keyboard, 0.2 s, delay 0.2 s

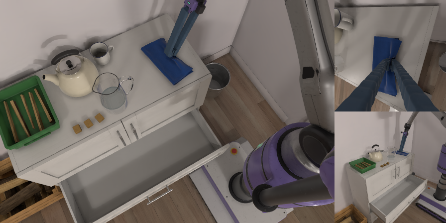R 28 1136 776, -33 92 -23, 75 40 53, 2. Camera 2021, 1 93 37, 100 -1 0

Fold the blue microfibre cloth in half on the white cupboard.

> f1 i1 l2 x2
